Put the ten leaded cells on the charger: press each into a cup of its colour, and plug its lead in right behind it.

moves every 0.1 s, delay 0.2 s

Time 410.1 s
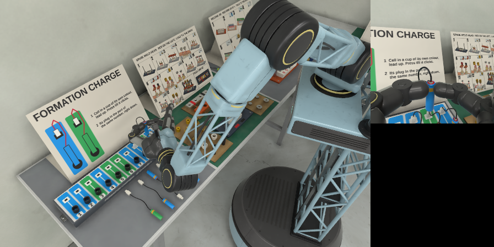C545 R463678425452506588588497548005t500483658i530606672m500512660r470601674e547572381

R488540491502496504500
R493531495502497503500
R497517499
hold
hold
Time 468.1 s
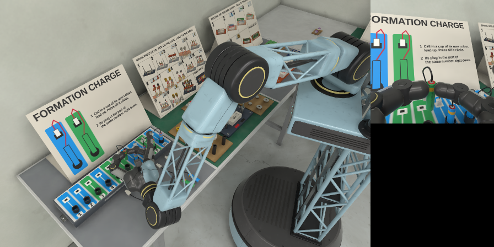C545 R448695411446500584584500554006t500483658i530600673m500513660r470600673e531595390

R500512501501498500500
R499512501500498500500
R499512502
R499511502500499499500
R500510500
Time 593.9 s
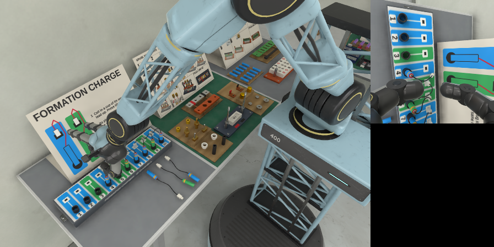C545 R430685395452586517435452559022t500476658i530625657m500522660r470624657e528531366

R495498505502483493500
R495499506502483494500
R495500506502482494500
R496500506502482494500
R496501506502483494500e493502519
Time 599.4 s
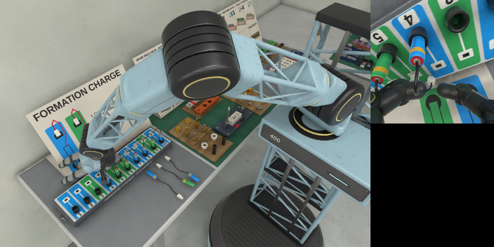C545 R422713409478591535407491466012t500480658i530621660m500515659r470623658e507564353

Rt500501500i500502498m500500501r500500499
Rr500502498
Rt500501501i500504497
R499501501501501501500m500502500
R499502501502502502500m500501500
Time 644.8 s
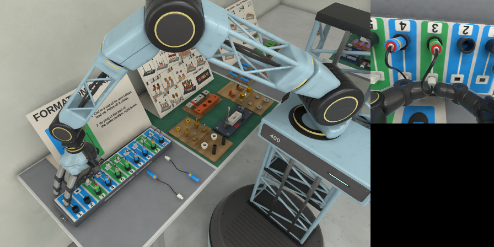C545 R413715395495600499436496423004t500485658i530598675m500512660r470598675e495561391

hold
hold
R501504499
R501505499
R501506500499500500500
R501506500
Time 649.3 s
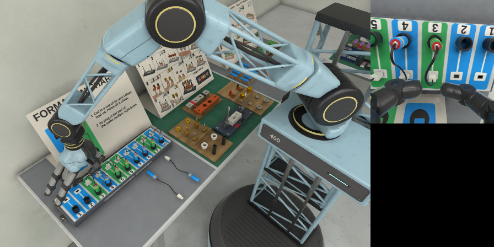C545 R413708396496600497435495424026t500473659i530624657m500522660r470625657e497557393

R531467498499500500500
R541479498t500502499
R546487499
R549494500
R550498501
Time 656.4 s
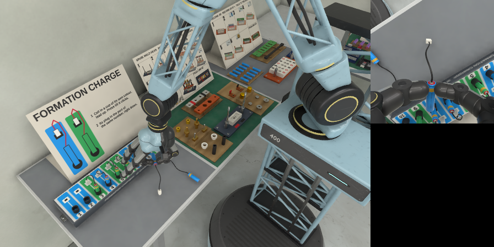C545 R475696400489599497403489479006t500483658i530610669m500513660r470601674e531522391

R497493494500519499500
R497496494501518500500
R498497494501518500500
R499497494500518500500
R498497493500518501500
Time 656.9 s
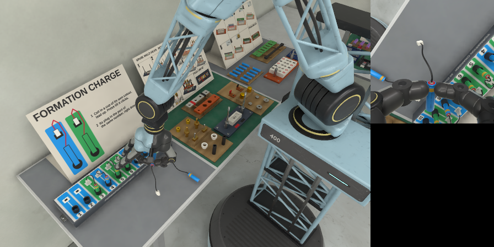C545 R474693396489599501402489514006t500483658i530610669m500513660r470601674e535523377

R497497493500518501500
R497497493500519501500
R497497494500519501500
R497497494500518501500
R496498493500518501500
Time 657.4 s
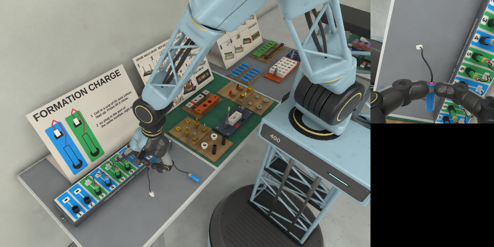C545 R472691393489599504413488547006t500483658i530610669m500513660r470601674e538525366

R496498493500518501500
R497498493500518501500
R497498494500518501500
R496498493500519501500
R495498492500519501500
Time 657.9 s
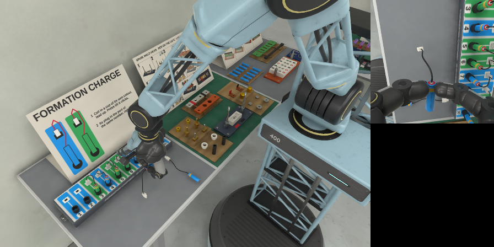C545 R470690390489599508434487574006t500483658i530610669m500513660r470601674e540528355

R495499492500518501500
R495499493500518502500
R494499494500518503500
R494499494499518505500e506509482
R495499494499517506500
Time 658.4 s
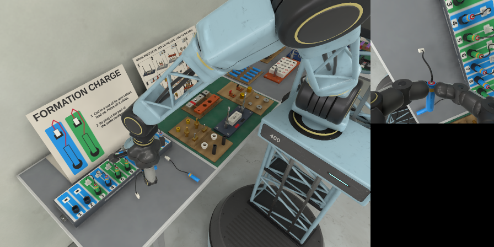C545 R467689386490599511464486592006t500483658i530610669m500513660r470601674e543534343

R496499495499517507500
R495499494499517507500
R495499493499516508500
R494499491500515510500
R494499490501514512500
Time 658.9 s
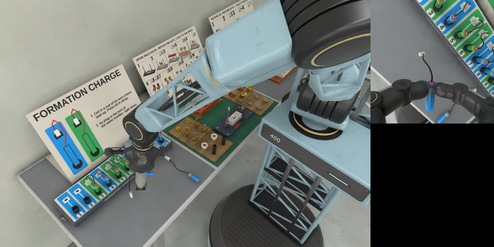C545 R464688382481597513496486599006t500483658i530610669m500513660r470601674e547537336

R493499489502512514500
R491499488503509516500
R490498488505507517500
R490498488506506517500
R490499488507505517500
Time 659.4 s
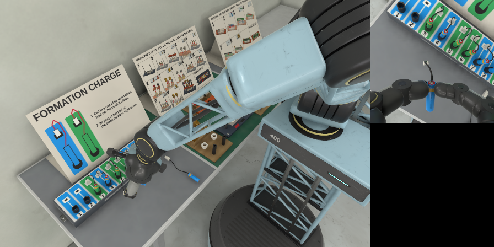C545 R459688377461589523521484597006t500483658i530610669m500513660r470601674e555539328

R489499490508505517500
R488499491508505517500
R488499489508505517500
R487499490507506517500
R485499491507506518500
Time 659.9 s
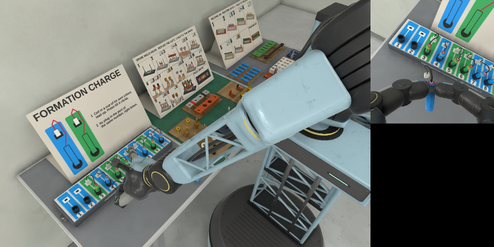C545 R453687372439569539536480591006t500483658i530610669m500512660r470601674e558545320

R482499491507505518500
R478499493507505517500
R476499495507506517500
R475500497507507517500
R475500498506507517500
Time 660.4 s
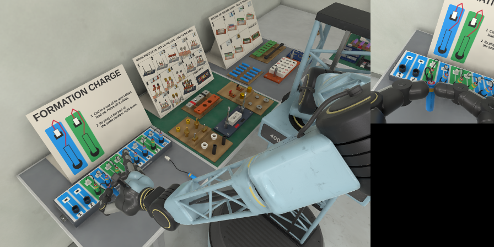C545 R442685369427543553551483584006t500483658i530610669m500512660r470601674e559565305

R475501502506508517500
R475503505506509516500e482547489
R475509507506511514500e475547494
R475514509505513513500e469546500
R476518512504514512500e463547506
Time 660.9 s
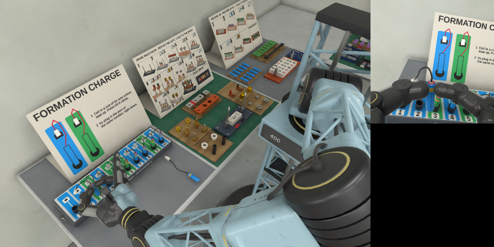C545 R429686370429515569569491572006t500483658i530610669m500512660r470601674e550588298

R476520513504514510500e462545511
R482516511503511507500e469535511
R488510508501508505500e479523509
R495504504
hold
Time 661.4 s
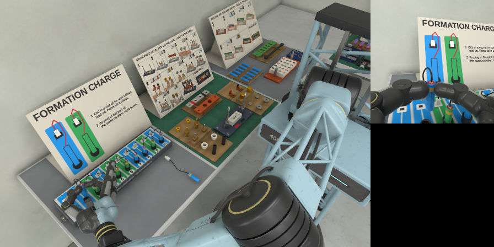C545 R419694376446501584584500554006t500483658i530610669m500512660r470601674e533608303

hold
R500499500
hold
hold
hold
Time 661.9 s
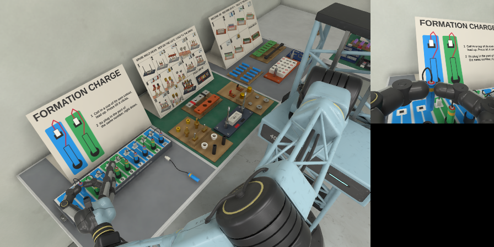C545 R418695377446500584584500554006t500483658i530610669m500512660r470601674e533609304

hold
hold
hold
hold
hold
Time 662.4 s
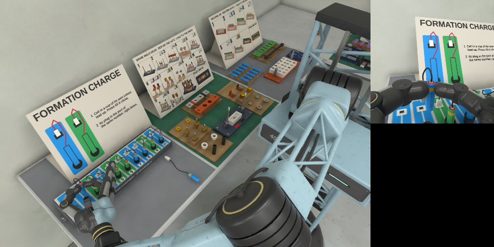C545 R418695377446500584584500554006t500483658i530610669m500512660r470601674e533609304

hold
hold
hold
R500502500
R499505500
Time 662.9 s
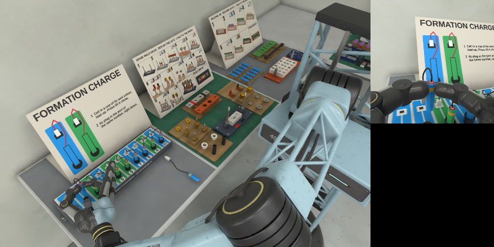C545 R418695377446500584584500554006t500483658i530610669m500512660r470601674e533609304

R499510500501499500500
R500513500501498500500
R500514499500498500500
R499512499500498500500
R499510500
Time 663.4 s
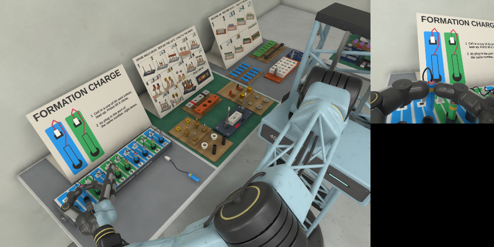C545 R418700376444500583583500556006t500483658i530610669m500512660r470601674e532613303

R500509500
R500507500
R500505500
hold
hold
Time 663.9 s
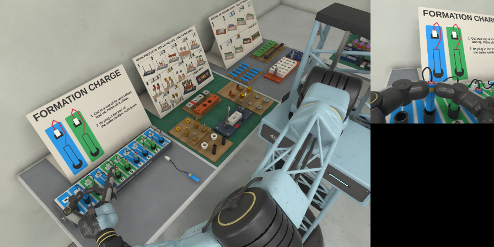C545 R418704376443500582582500557006t500483658i530610669m500512660r470601674e531617303

hold
R500500500
R500501500
R501502500
R501502500
R500503500500501500500
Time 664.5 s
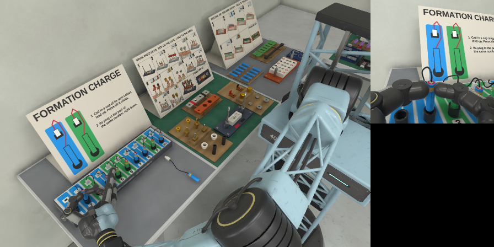C545 R418705376443500582582500557006t500483658i530610669m500512660r470601674e531617303

R499504500500502500500
R499505500500504500500
R499505500500506500500
R500504500
hold
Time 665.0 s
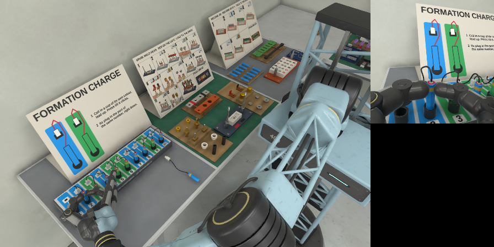C545 R418707376448500586586500552006t500483658i530610669m500512660r470601674e528619306

hold
hold
hold
Rt500504499i500502499m500493496r500501499
Rt500508496i500503498m500487492r500502499
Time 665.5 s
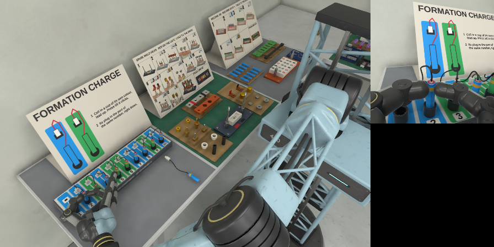C545 R418707376449500586586500551006t500483658i530610669m500512660r470601674e528619306

Rt500512494i500501499m500481488r500501500
Rt500513493i500499501m500480487r500497501
Ri500498502m500479487r500495502
Ri500496503
R500501501i500498501r500497502
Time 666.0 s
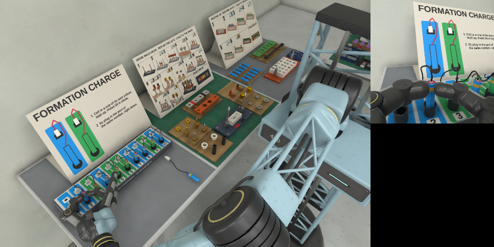C545 R418707376449500586586500551005t500484658i530611668m500512660r470599674e528619306

R500502501
R500504501
R500504500i500497502r500498501
R500504500i500495503
R499504501
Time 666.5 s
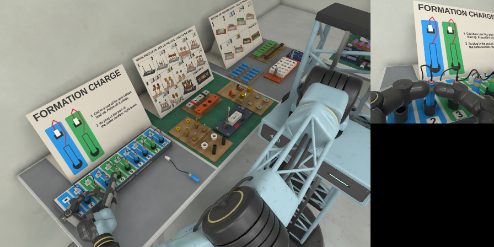C545 R418708376449500586586500551005t500484658i530608670m500512660r470596676e527620306

R499505501
R500505501i500498501
R500505501
R499505501e501505498
Ri500498501
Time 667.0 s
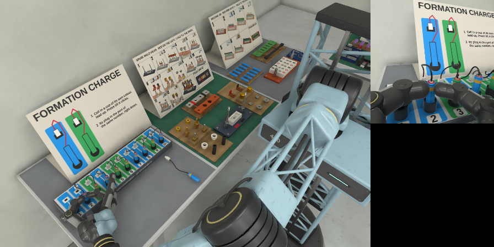C545 R418710376449500586586500551005t500484658i530602673m500512660r470595676e527622306

hold
hold
R500503500
R500501500i500498501
R500500500
R500499500
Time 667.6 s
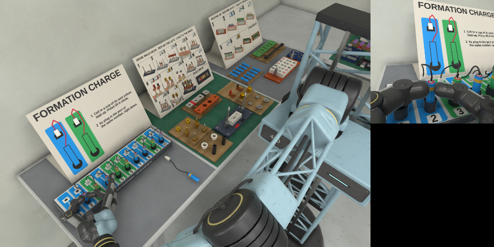C545 R418710376449500586586500551005t500484658i530601674m500512660r470595676e527622306

hold
hold
Rt500507496m500489494
Rt500499500m500499500
Rm500501500
Rt500499500
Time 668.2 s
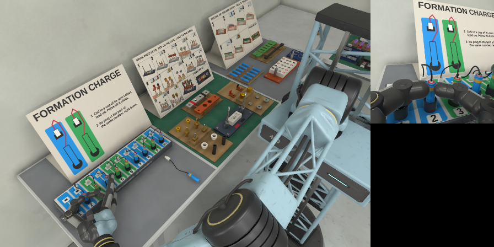C545 R418710376449500586586500551006t500483658i530599675m500513660r470595676e528622306

Rt500499500m500502500
Rt500498500m500502500
Rt500494500i500502499m500505500r500502499
Rt500492500i500513492m500508500r500515492
Rt500495500i500515490r500522487
Ri500515490r500522486
Ri500514489r500514490
Ri500511492r500509493
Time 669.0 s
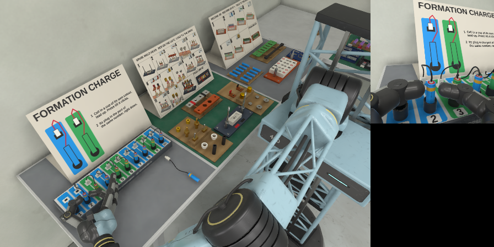C545 R418710376449500586586500551021t500476658i530611668m500521660r470611668e528622306

Rr500505495
Ri500504497
Rr500504496
Rr500505496
hold
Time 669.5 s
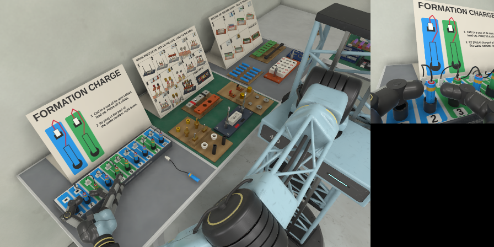C545 R418710376449500586586500551022t500476658i530624657m500522660r470620661e528622306

hold
hold
hold
hold
hold
R503496494
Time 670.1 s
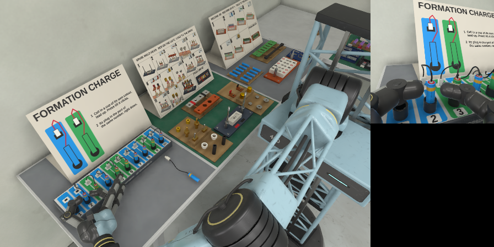C545 R418710376449500586586500551022t500476658i530625657m500522660r470625657e528622306

R507492489500499499500
R508489487501496493500
R506489490502494487500
R504488495502493484500
R503489497502493483500
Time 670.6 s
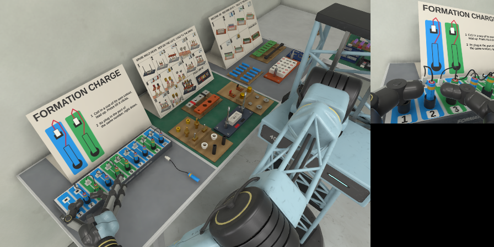C545 R420706371445504583583491555022t500476658i530625657m500522660r470625657e531614304

R502487499502492483500e507465501
R501486500501492483500e507462503
R502484501500492483500
R502484501500492483500
R501483501499492484500
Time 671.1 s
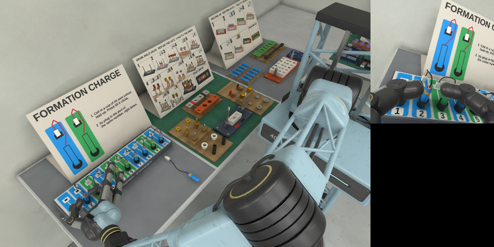C545 R421699371437520575567465566022t500476658i530625657m500522660r470625657e535594305

R500483500499491484500
R500484501499490484500
R500485501499490485500
R500486501499489485500
R500488501499489485500
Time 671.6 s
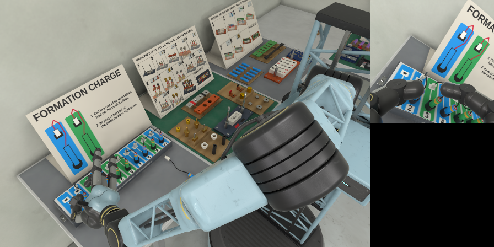C545 R421691370433540563541449576022t500476658i530625657m500522660r470625657e536571314

R501490502499488486500
R501493502499487486500
R500494502500487486500
R498496502500487487500
R497497503501486488500e498483517
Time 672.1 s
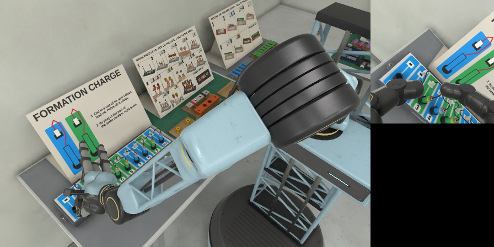C545 R422687371434558547509443582022t500476658i530625657m500522660r470625657e536555325

R497498504501485488500e497486517
R496497505501485488500
R495497506501485489500
R494498506501485490500
R494498507501485490500
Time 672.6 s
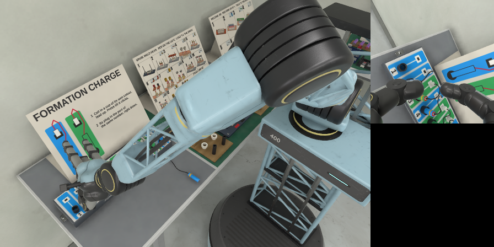C545 R420686372437571531474442578022t500476658i530625657m500522660r470625657e534547335

R493498507501484490500
R493497508502484491500
R493497508502484491500
R494498507502483491500
R494499507502483492500
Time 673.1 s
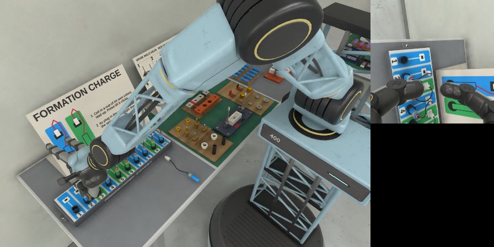C545 R417685376443581517443447563022t500476658i530625657m500522660r470625657e528540351

R493498507502483493500
R493499506502483493500
R494499507502483493500
R494499507502483494500
R495499506502483494500
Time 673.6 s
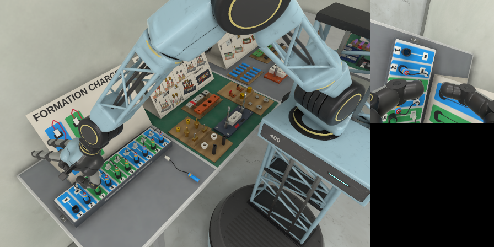C545 R413685379451587505420454538022t500476658i530625657m500522660r470625657e522537367

R495500505503483494500
R495501505503483494500
R495502505503483494500
R495502506503483494500
R495502505504483494500
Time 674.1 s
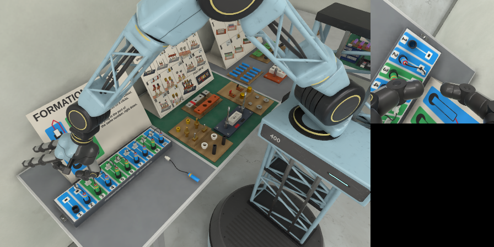C545 R411685382461592496408462508022t500476658i530625657m500522660r470625657e517537377

R496503504504483494500e490508507
R496505504503483494500e489509507
R495505504503482494500
R495505505504483495500
R496506505504483495500
